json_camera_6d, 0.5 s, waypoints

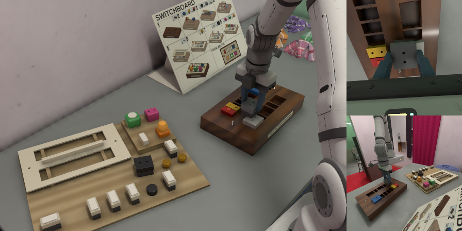R 241 -38 1139, 1 79 62, 72 42 -54, 44. Base. Camera 788, -1 -78 -62
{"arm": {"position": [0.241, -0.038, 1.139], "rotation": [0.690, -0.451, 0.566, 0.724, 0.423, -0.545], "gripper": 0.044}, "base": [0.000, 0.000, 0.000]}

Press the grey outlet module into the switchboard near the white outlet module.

{"arm": {"position": [0.298, -0.047, 1.173], "rotation": [0.661, -0.468, 0.587, 0.751, 0.402, -0.524], "gripper": 0.032}, "base": [0.000, 0.000, 0.000]}
